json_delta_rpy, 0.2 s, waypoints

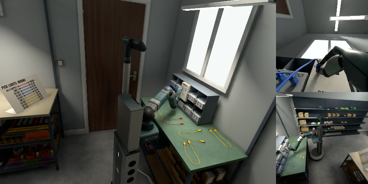R 733 370 270, 83 54 16, -7 -18 98, 0, tips 14 35 124, 17 54 126, 6 45 63. Base. Camera -506 -831 918, 44 79 -41, 89 -45 10

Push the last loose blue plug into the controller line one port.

{"arm": {"position": {"x": 2.9, "y": -0.6, "z": -0.3}, "rotation": {"roll": -0.1, "pitch": 0.0, "yaw": 0.1}, "grip": 0.01, "thumb": {"thumb_x": 3.2, "thumb_y": 15.9, "thumb_z": -5.2}, "index": {"index_x": 2.5, "index_y": -15.8, "index_z": -6.5}, "middle": {"middle_x": 0.0, "middle_y": -0.5, "middle_z": 0.4}}}
